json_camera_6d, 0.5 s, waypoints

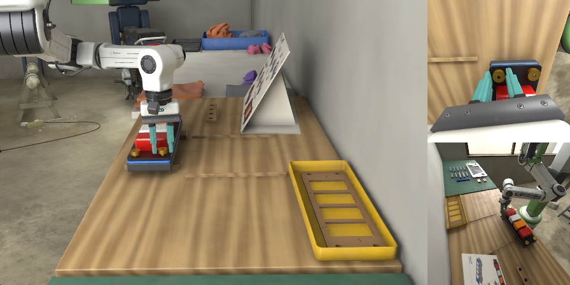R -133 12 1295, 3 94 34, -99 7 -12, 32. Base. Camera 533, -3 -94 -35
{"arm": {"position": [-0.133, 0.012, 1.295], "rotation": [0.134, 0.333, -0.933, -0.990, 0.075, -0.116], "gripper": 0.032}, "base": [0.000, 0.000, 0.000]}

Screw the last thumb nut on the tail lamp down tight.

{"arm": {"position": [-0.133, 0.013, 1.295], "rotation": [0.441, 0.294, -0.848, -0.897, 0.177, -0.405], "gripper": 0.000}, "base": [0.000, 0.000, 0.000]}
